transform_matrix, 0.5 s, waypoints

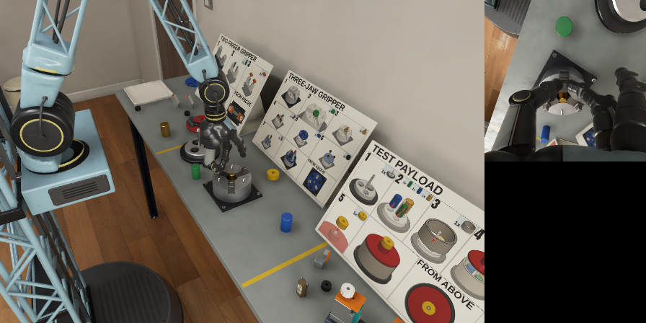R 493 -83 86, 4 1 -100, 83 55 3, 4, tips 0 -16 175, 30 98 175, 0 11 177, -30 95 176. Camera 157 -909 784, 36 71 -61, 90 -45 0
matrix: -0.554 0.832 0.037 0.493 0.833 0.554 0.007 -0.083 -0.015 0.035 -0.999 0.086; gripper: 0.004; thumb: 0.000 -0.016 0.175; index: 0.030 0.098 0.175; middle: 0.000 0.011 0.177; ring: -0.030 0.095 0.176

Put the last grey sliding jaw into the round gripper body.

matrix: -0.554 0.832 0.035 0.493 0.832 0.555 -0.001 -0.083 -0.020 0.028 -0.999 0.085; gripper: 0.015; thumb: 0.000 -0.022 0.175; index: 0.030 0.102 0.173; middle: 0.000 0.019 0.178; ring: -0.030 0.100 0.174
